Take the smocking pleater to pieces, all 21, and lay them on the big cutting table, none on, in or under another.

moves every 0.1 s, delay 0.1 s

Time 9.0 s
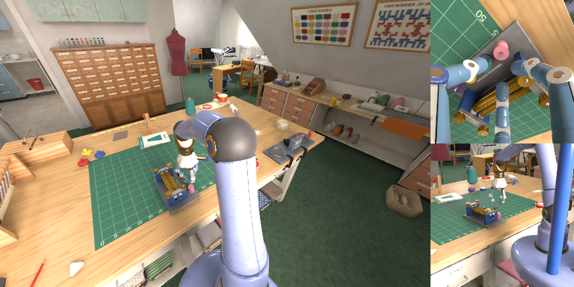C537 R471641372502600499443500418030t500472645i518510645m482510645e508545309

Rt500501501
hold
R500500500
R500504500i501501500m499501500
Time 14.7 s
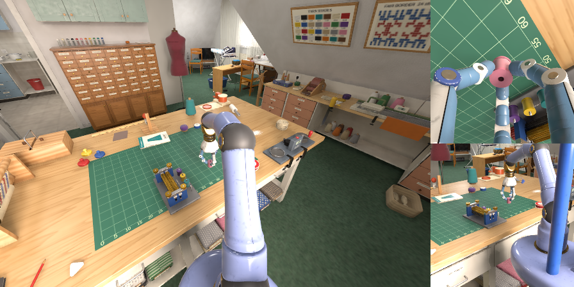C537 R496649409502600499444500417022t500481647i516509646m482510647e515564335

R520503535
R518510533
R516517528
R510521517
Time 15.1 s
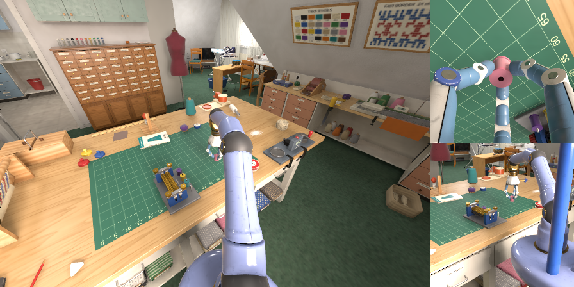C537 R504653423501600499444500417022t500481647i516509646m483510647e517578345

R503523506
R499519501
R499513500
hold
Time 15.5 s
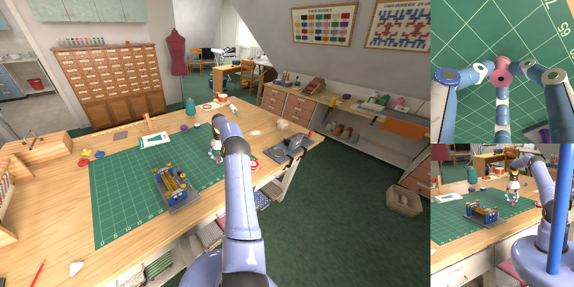C537 R505661424502600499444500417022t500481647i516509646m483510647e517582347

R500502500
hold
hold
R500502500
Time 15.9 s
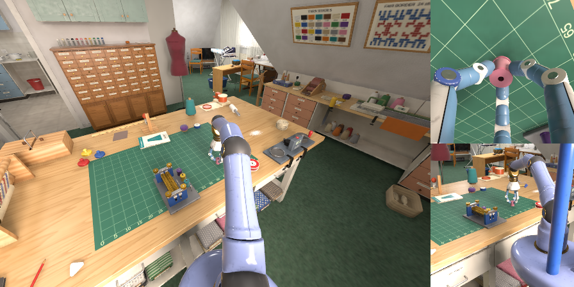C537 R505661425502600499444500417022t500481647i516509646m483510647e517582347

R500504500
R500507500
R500507500
R501505500
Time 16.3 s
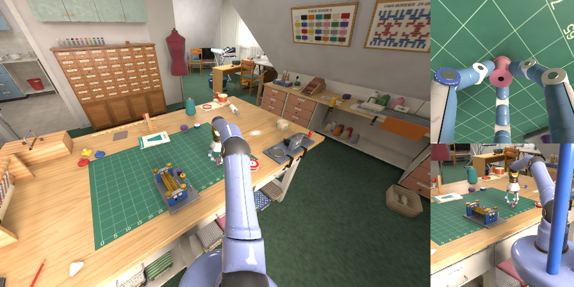C537 R505664425502600499444500417022t500481647i516509646m483510647e517583348

R501503500i489491494m513490493
R500501500
hold
hold
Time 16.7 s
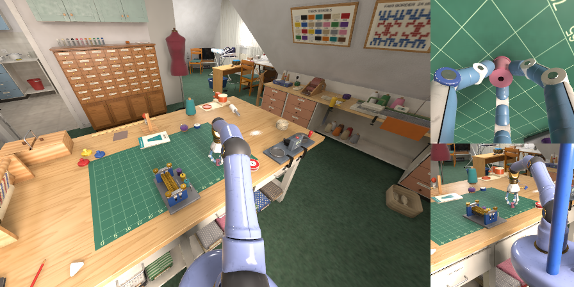C537 R505665425502600499444500417022t500481647i516508646m483510647e517583348

R500500500t500509496i493494496m509492495
hold
hold
Rt500510496
R500501500
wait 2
Rt500508497i494495497m507494497
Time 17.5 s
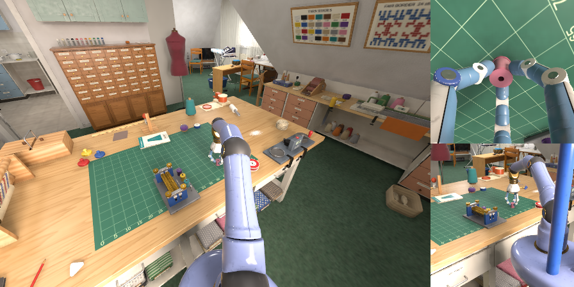C537 R505665425502600500444501417022t500481647i516508646m483510647e517583348

Rt500503499i498498499m502498499
Rt500499500i501500500m499500500
Rt500498500i501501500m499501500
Rt500498500i502501500m498501500
Rt500498500i502501500m498501500
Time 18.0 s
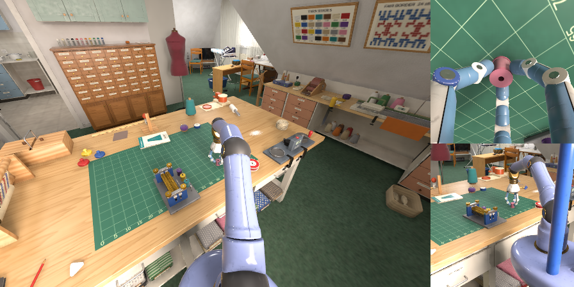C537 R505665425502600499444500417026t500479647i518509646m481511647e517583348

Rt500495500i505503500m495502500
Rt500493500i507504500m494503500
hold
hold
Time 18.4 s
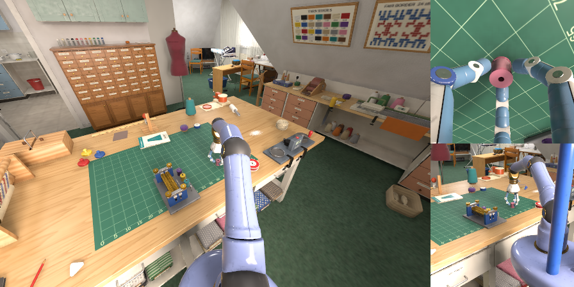C537 R505665425502600499444500417037t500473647i523512646m476513647e517583348

Ri501502500
hold
Ri500501500
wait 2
R499490500
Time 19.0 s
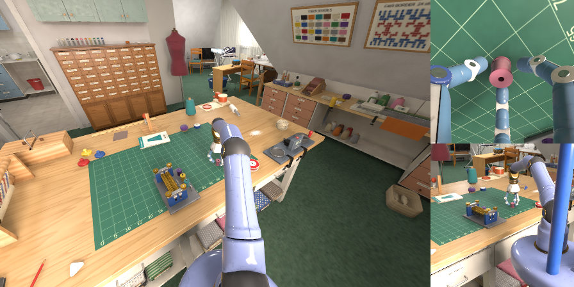C537 R505665425502600499444500417042t500471647i525515646m475515647e517583348

R499480500
R499470498500503500500
R499466496500507500500
R497475494500512500500
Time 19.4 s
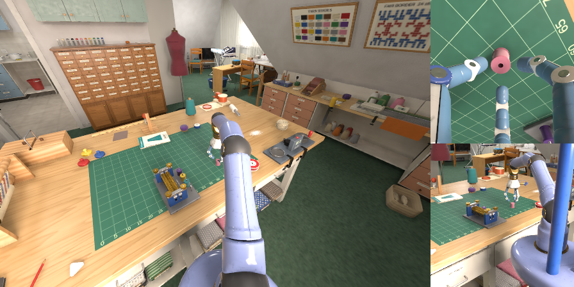C537 R504656424502600500441501419042t500471647i525515646m475515647e517580347

R496488492500517500500
R495495491499519500500
R494495491500520500500
R494495492500519500500
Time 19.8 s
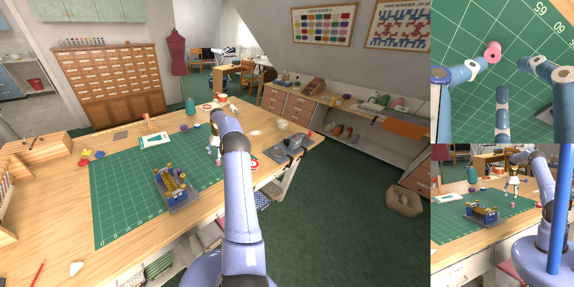C537 R502650421501600499423501436042t500471647i525515646m475515647e515575343

R494494492500519500500
R494495492499519500500
R494494492499519500500
R494495491500519500500
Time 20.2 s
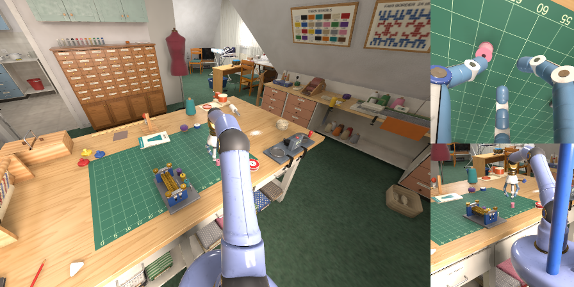C537 R499648417501600499407501464042t500471647i525515646m474515647e513570340

R494494491500519500500
R494494491500519500500
R495495491500520500500
R495495492500519500500
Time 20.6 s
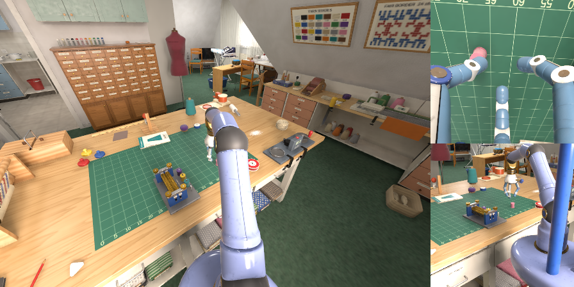C537 R496645414501600499400501493042t500471647i525515646m474515647e510565336

R494495492499519500500
R494495492499519500500
R494495492500519500500
R495494492500519500500
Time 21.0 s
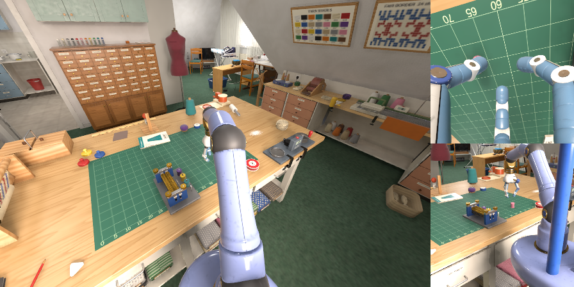C537 R494643411501600499402501522042t500471647i525515646m474515647e508562333

R494495491500519500500
R494495492500519500500
R494494491500519500500
R495495492500519500500
